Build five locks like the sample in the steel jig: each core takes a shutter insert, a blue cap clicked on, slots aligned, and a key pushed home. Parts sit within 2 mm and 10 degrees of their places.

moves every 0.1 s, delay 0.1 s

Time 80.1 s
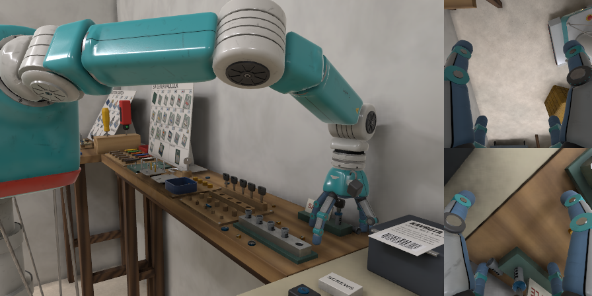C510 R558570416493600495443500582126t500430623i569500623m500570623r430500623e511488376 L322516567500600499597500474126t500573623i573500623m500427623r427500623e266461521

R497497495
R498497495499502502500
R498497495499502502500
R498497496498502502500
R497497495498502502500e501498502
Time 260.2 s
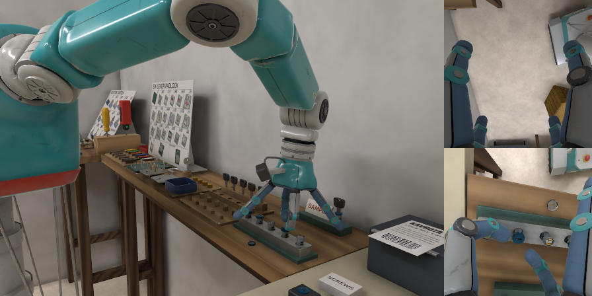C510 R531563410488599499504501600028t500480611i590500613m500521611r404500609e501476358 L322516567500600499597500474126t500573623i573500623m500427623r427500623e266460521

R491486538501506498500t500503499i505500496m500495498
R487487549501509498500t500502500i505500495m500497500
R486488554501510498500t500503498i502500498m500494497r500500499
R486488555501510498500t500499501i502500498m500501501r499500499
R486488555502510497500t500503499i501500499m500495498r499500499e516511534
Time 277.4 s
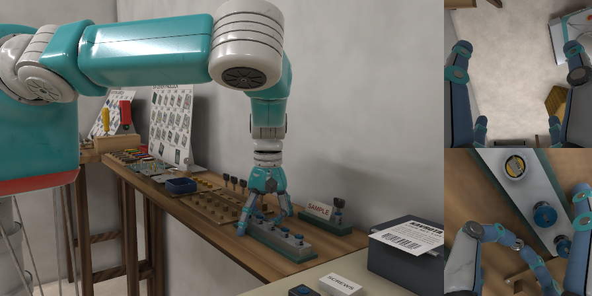C510 R525573436501600500433500574011t500488611i581500619m500512610r421500619e510489373 L322516567500600499597500474126t500573623i573500623m500427623r427500623e266460521

R499504499
hold
hold
R500499500500500500500
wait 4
R500499500
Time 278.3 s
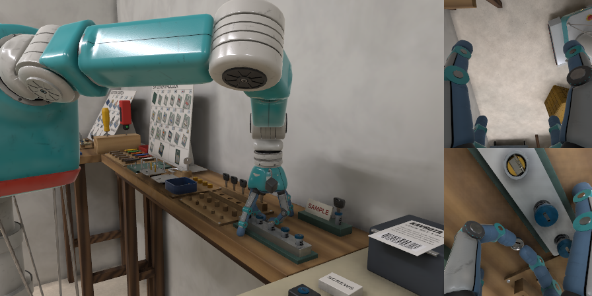C510 R526573437501600500433500574011t500488611i581500619m500512610r421500619e510489373 L322516567500600499597500474126t500573623i573500623m500427623r427500623e266460521

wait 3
Ri499500501m500496498
Rt500501499m500499499
Rt500499500i499500500m500501500
Rt500498500i500500499m500502500
Rt500496500i500500499m500504500
Rt500495500i500500501m500505500
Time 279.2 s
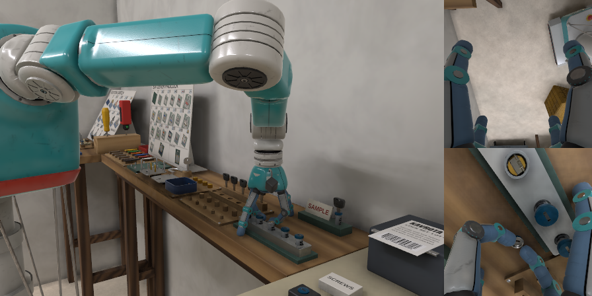C510 R526573437501600500433500574014t500486611i581500619m500513610r421500619e510489373 L322516567500600499597500474126t500573623i573500623m500427623r427500623e266460521

Ri500500501r498500499
Ri501500500r497500499
Ri501500499
R499501499i502500499r498500499
R499503498i501500499
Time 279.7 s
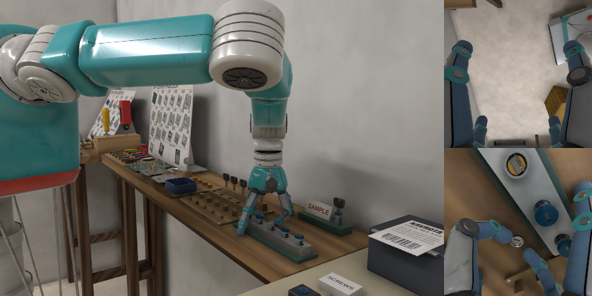C510 R525573437501600500433500574022t500482611i583500618m500518610r418500618e510489373 L322516567500600499597500474126t500573623i573500623m500427623r427500623e266460521

R499501498r499500499
R499498499r501500500
hold
R500498499i499500501r502500501
hold
Rr502500501
Rt500496500i502500499m500504500r498500499
R500496500t500489501i508500495m500511500r492500496
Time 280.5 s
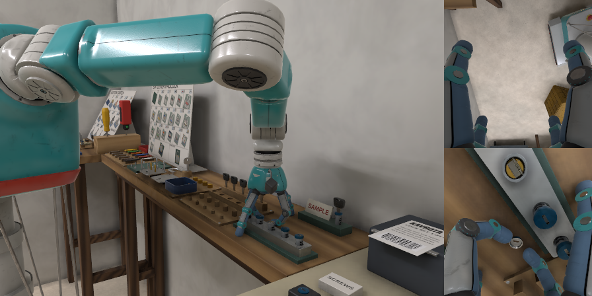C510 R525573436501600500433500574023t500482611i583500618m500518610r418500618e510489373 L322516567500600499597500474126t500573623i573500623m500427623r427500623e266460521

R500492500i510500493r488500492
R500484500i510500492m500508501r492500494
R498476501t500498500r493500495
R487471507r496500497
R474472514501501501500i502500498
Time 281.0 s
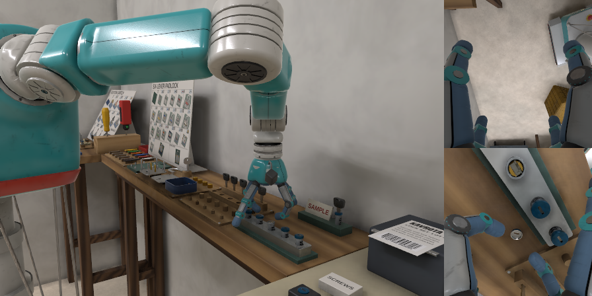C510 R524566437501600500433500574044t500471612i594500610m500528611r406500610e509485372 L322516567500600499597500474126t500573623i573500623m500427623r427500623e266460521

R473481514502510502500r499500499
R479491510503521504500
R485497508504528506500
R489499505505530507500i501500500
R490499504504531508500
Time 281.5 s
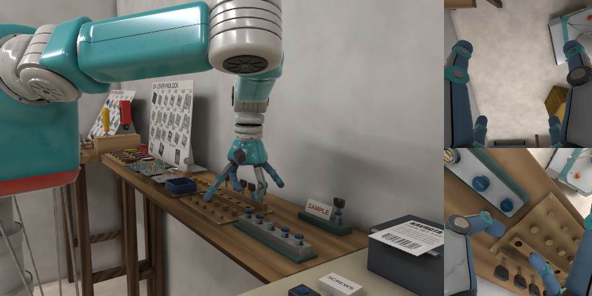C510 R513560443495600506459493591044t500471611i596500609m500529611r404500609e509484371 L322516567500600499597500474126t500573623i573500623m500427623r427500623e266460521

R491498504504531509500
R491498504503531509500
R491498504502531510500
R491499504501530511500
R491498504501528510500e498495496
